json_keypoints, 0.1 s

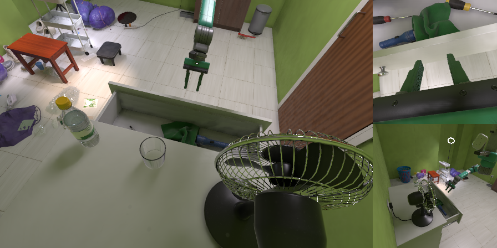R 249 -249 186, 64 0 -77, 0 -100 0, 45. Base. Camera 850 -187 774, -56 -6 -83, -23 97 9
{"arm": {"points": [171.3, -249.8, 277.8, 248.4, -216.7, 186.0, 248.7, -282.1, 186.0]}, "base": [0.0, 0.0, 0.000]}

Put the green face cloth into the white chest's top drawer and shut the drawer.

{"arm": {"points": [153.2, -251.1, 219.4, 239.6, -218.2, 136.1, 239.9, -283.6, 136.2]}, "base": [0.1, 0.0, 0.000]}
